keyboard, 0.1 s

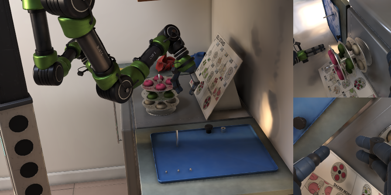R 115 689 1518, 0 100 1, -83 -1 55, 37, tips 0 -27 145, 12 27 146, -12 27 146. L -240 718 1757, 57 35 -74, 9 87 48, 126, tips 0 75 145, 12 -74 147, -12 -74 147. Base. Camera 1704, -3 42 91, 100 7 0

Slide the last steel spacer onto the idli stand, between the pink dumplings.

R> d10 f4 s7 e3 x2 index 0 -1 0 middle 0 -1 0
